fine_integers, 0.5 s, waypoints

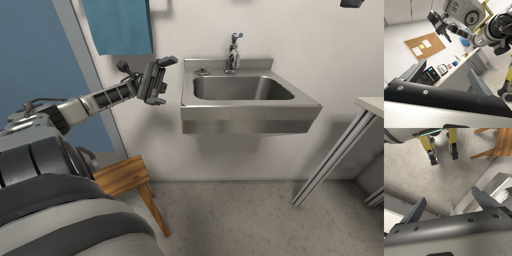R 279 17 1090, 0 0 -100, 0 100 0, 110. L 332 378 940, -7 -94 34, -62 -23 -75, 100. Head 44 36. Camera 102 61 1073, 57 56 -59, 70 -71 0
27938,1705,108984,-16,-31412,-16,11000,33182,37789,94004,4312,-14718,20451,10000,7765,6368

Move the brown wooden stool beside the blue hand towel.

27912,1708,109012,-14,-31414,-19,11000,31279,40233,87587,4576,-7639,23224,10000,7769,6365
